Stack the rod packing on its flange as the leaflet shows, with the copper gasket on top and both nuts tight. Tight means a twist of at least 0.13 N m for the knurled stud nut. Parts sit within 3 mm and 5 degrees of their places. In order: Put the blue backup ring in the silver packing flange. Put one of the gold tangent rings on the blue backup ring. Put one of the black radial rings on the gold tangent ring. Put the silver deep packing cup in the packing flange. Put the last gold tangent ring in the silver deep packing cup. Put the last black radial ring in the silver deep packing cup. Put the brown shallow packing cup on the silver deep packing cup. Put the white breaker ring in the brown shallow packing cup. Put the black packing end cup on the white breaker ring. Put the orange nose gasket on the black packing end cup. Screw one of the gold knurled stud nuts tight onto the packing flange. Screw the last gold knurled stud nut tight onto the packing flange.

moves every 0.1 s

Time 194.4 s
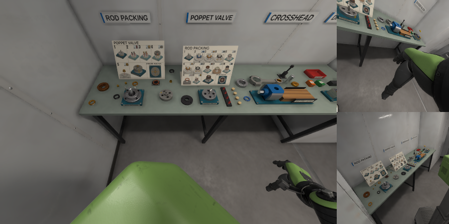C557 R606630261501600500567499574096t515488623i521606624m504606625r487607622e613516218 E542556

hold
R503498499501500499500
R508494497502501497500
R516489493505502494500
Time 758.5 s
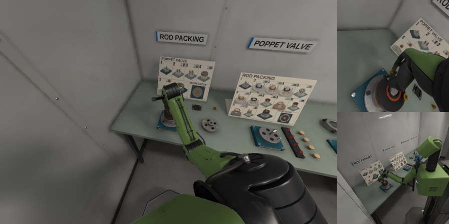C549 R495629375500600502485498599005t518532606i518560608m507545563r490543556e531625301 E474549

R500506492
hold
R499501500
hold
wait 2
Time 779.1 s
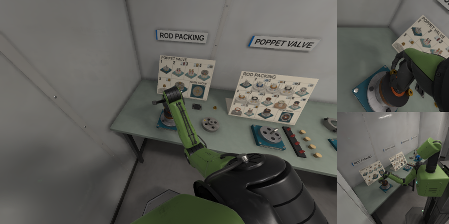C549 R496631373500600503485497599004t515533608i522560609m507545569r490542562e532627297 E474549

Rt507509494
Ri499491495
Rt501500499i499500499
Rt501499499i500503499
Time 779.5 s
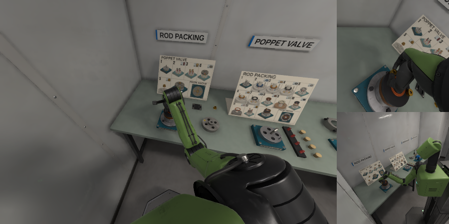C549 R496632373500600503485498599006t519532607i518561608m507545569r490542562e532627297 E474549

Rt501497499i500505499
Rt498498499i501503500
Rt493499500i505501500
Rt489501500i510498500
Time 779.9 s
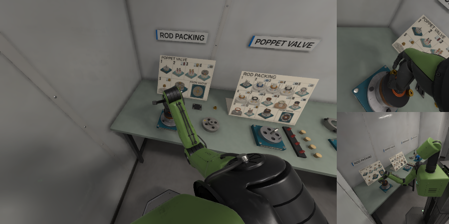C549 R496632373500600502485498599010t515530606i521565608m507545569r490542562e532627297 E474549

Rt488503500i510496500
Rt493504500i505495500
Rt500507499i499493498
Rt506510498i495490497
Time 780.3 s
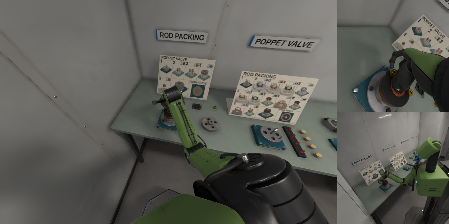C549 R496632373500600502485498599002t507534606i528557607m507545569r490542562e532627297 E474549

Rt508511497i495490496
Rt508508497i496493497
hold
Rt508507496i494494496
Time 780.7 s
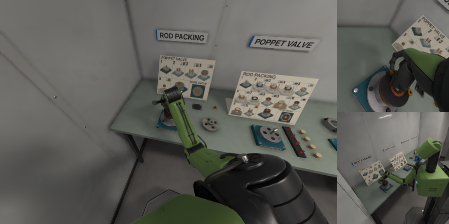C549 R496631373500600503485497599001t509534607i527557608m507545569r490542562e532627297 E474549

Rt509508496
Rt509508495
Rt508509495i496492496
Rt508509494
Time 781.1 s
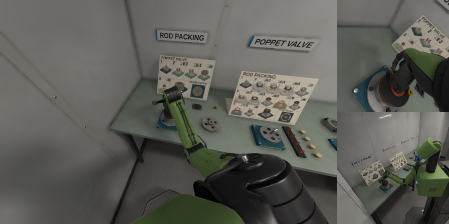C549 R496631373500600503485497599005t516533607i520560609m507545569r490542562e532627297 E474549

hold
hold
Rt501499499i500502499
Rt501498499i499505499
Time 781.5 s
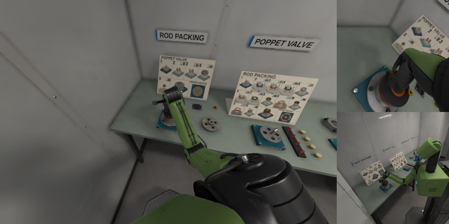C549 R496631373500600503485497599006t519532607i518561608m507545569r490542562e532627297 E474549

Rt500498499
Rt496499500i504502500
Rt491500500i509499500
Rt488502500i511496500
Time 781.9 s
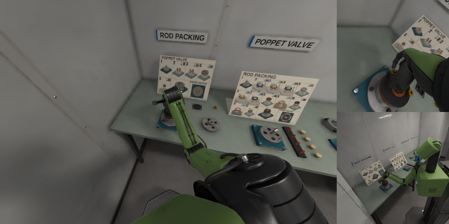C549 R496632373500600502485498599009t513530606i524564608m507545569r490542562e532627297 E474549

Rt490503500i507495500
Rt497505499i502494499
Rt504509498i496491497
Rt507511497i494490496
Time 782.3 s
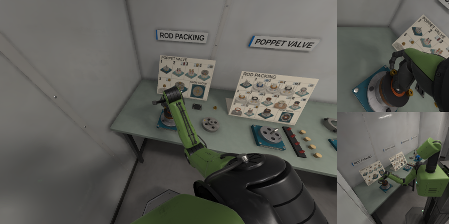C549 R496632373500600502485498599001t508534606i527556607m507545569r490542562e532627297 E474549

Rt508508498
hold
Rt508507496i495494496
Rt508508496
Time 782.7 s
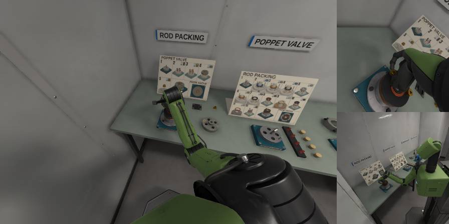C549 R496631373500600503485497599003t511534607i525558608m507545569r490542562e532627297 E474549

Rt508508495i495493495
Rt508509495i496493496
Rt507509495
Rt506509494i497491495
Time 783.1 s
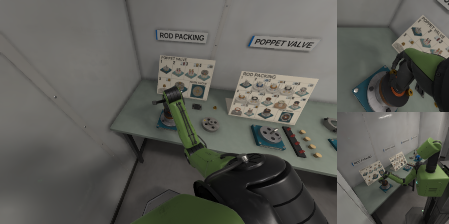C549 R496631373500600503485497599005t517533607i521560609m507545569r490542562e532627297 E474549

hold
Rt502499499i498500499
Rt501498499i500503499
Ri499505500
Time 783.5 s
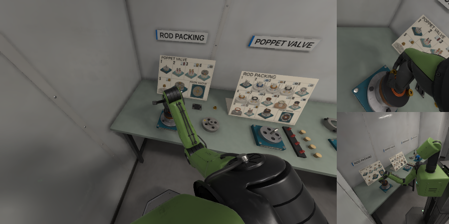C549 R496632373500600502485498599008t519531606i518562608m507545569r490542562e532627297 E474549

Rt497498499i502504500
Rt493500500i507501500
Rt489501500i511497500
Rt489503500i509496500
